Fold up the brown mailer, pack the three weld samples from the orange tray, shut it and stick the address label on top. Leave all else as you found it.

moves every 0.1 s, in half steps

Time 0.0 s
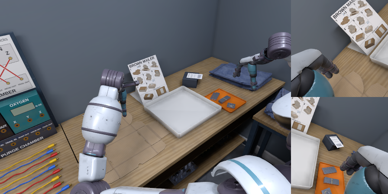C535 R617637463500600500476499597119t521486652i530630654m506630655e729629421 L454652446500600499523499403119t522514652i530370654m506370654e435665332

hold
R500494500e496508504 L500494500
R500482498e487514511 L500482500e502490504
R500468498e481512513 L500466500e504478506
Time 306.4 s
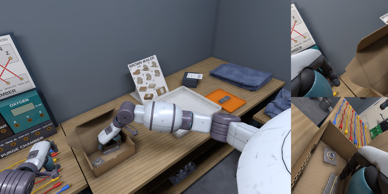C535 R432694417487595528409500458041t522516655i522600657m508554588e572655398 L390660373499590544530543415031t521477653i522407654m509446593e395642213

R519412489t499482498i499517497m500500505
R539410486t499476499i499523498
R566432494500506500500e559472521
R589460513500512500500t500493499
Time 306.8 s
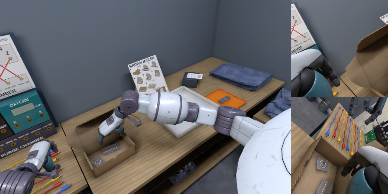C535 R440676415487595529409500459066t521499654i522618655m508554593e579649402 L389660373499590545530543415031t521477653i522407654m509446593e395642213

R604482528498516498500
R604490534496520498500
R598492540494526498500
R595496547492534498500
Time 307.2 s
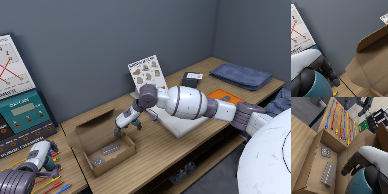C535 R461673422491595528404499473068t521498653i522618655m508554593e599648404 L390660373499590545530543415031t521477653i522407654m509446593e395642213

R591496551492538498500e582488497
R589496553492538498500e578484496
R589496553492536498500e574486492
R591496553490536499500e572486490
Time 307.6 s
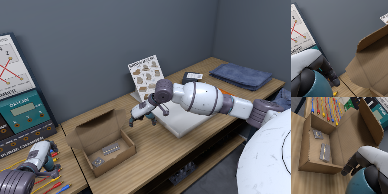C535 R480672433499597524400499500068t521498653i522618655m508554593e615645403 L390660373499590545530543415031t521477653i522407654m509446593e395642213

R591496553490538499500e569486488
R589496553492538500500e567484486
R591500551494532500500
R595506553496524500500
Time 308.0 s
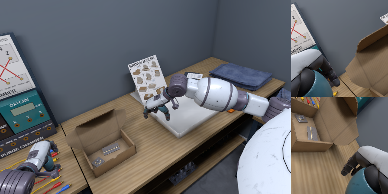C535 R500672444504598517403499526068t521498653i522618655m508554593e630642400 L390660373499590545530543415031t521477653i522407654m509446593e395642213

R597510553496518500500
R599510554496516502500
R599510554496516502500
R599510552498518502500e567474474
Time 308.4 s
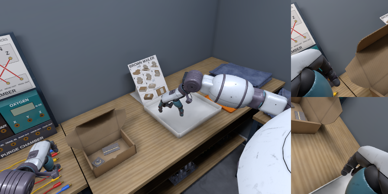C535 R520674455504599513408499538068t521498653i522618655m508554593e645639395 L390660373499590545530543415031t521477653i522407654m509446593e395642213

R597510553498518502500e563472474
R597510553496516502500e557474475
R599512552496516502500
R599512552498518502500
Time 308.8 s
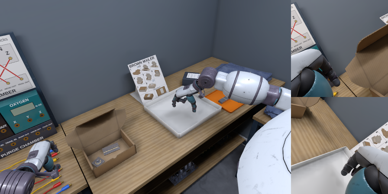C535 R541676467504599510413498549068t521498653i522618655m508554593e658634389 L390660373499590545530543415031t521477653i522407654m509446593e395642213

R597510553498518502500
R599510552496516500500
R599510552496516502500
R597510553496516502500
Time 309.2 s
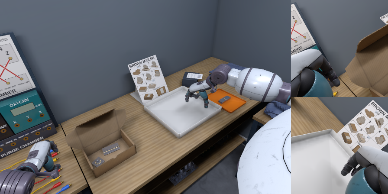C535 R559678477504600508419498558068t521498653i522618655m508554593e666629385 L390660373499590545530543415031t521477653i522407654m509446593e395642213

R597510553498516502500e527478484
R599510552498518500500e523478487
R599510552498518502500e519486487
R599510552496518502500e513492489
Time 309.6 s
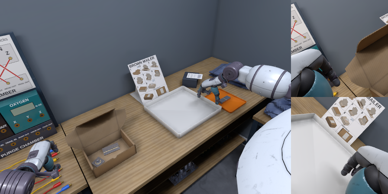C535 R582681489502600504428499569068t521498653i522618655m508554593e671626382 L390660373499590545530543415031t521477653i522407654m509446593e395642213

R599512552496516502500e510490493
R597512553498516500500
R597510553498518500500
R597510553498518502500
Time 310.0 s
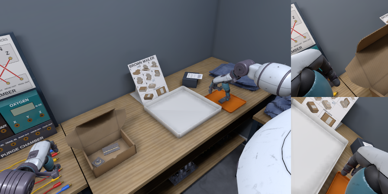C535 R602683501501600501437500577068t521498653i522618655m508554593e672625381 L390660373499590544530543415031t521477653i522407654m509446593e395642213

R585508545498514502500
R562506535500510500500
R535504520500506498500
R514502507
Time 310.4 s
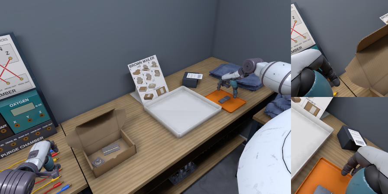C535 R616684508499600500443500582068t521498653i522618655m508554593e670626382 L390660373499590544530543415031t521477653i522407654m509446593e395642213

hold
hold
hold
R500504500t500504500i500497500
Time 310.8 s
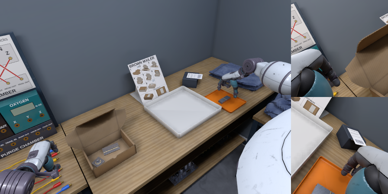C535 R616684509500600500443500582068t521498653i522618655m508554593e670626382 L390660373499590544530543415031t521477653i522407654m509446593e395642213

R498508500t500507500i500494500
R498510500t500510500i500491500
R500512502t500510500i500490500
R500514502t500510496i500489495
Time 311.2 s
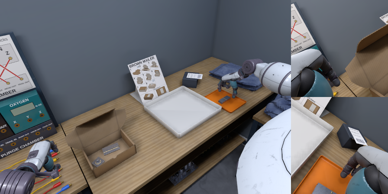C535 R616686509500600500443500582056t522506653i522611655m508554593e670627382 L390660373499590544530543415031t521477653i522407654m509446593e395642213

R500516502t501511490i501489490
R500514500t502510485i502491485
R500514500t502507486i503492485
R500514500t501505490i501497492
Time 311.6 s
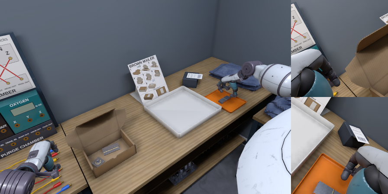C535 R616689509500600500443500582032t524521639i524594639m508554593e670628382 L390660373499590544530543415031t521477653i522407654m509446593e395642213

R500514502t501506494i501496496
R498514502t500503498i500499500
R498514502t500508498i501492498m500500497
R500514500t500499500i500499500m500501500
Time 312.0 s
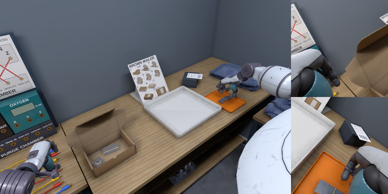C535 R616692509500600500443500582025t524527634i525590636m508554592e669629383 L390660373499590544530543415031t521477653i522407654m509446593e395642213

R500514500t500499501i500497499m500500501
R500514500t500498500i500502500
R500516500
R502516500
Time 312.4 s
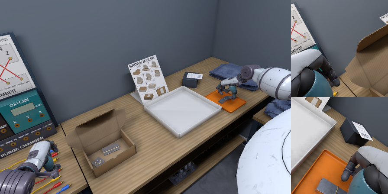C535 R616695509500600500443500582024t524527633i525589635m508554593e668631383 L390660373499590544530543415031t521477653i522407654m509446593e395642213

R502518500
R500516500
R500516500
R500518500
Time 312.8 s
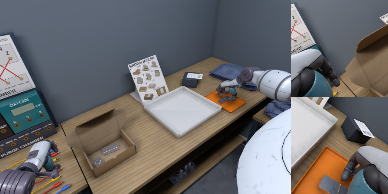C535 R616699509500600500443500582024t524527633i525589635m508554593e668632383 L390660373499590544530543415031t521477653i522407654m509446593e395642213

R500520500
R498518500
R498512500e498498502
R500506500
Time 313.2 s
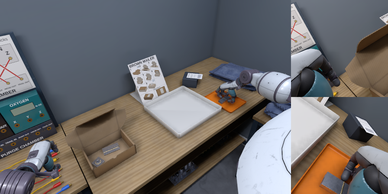C535 R616703509500600500443500582024t524527633i525589635m508554593e667633383 L390660373499590544530543415031t521477653i522407654m509446593e395642213

hold
hold
hold
Rt500502500i500498500
Rt500505500i500495500
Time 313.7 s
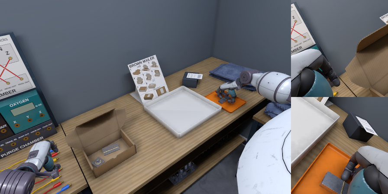C535 R616703509500600500443500582023t524528633i525588635m508554593e667633383 L390660373499590544530543415031t521477653i522407654m509446593e395642213

hold
Ri501495500
Rt500502500i500500501
Ri500501500
Rt500502500
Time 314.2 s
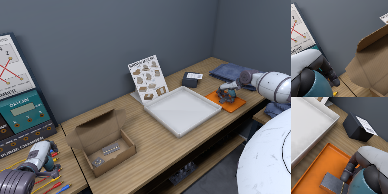C535 R616703509500600500443500582016t524533633i525585635m508554593e667633383 L390660373499590544530543415031t521477653i522407654m509446593e395642213

Rt500503500
Rt500500499i500498499
Rt500503498i501494498m500500497
Rt500506497i501491497m500499496
Rt501508497i502491497
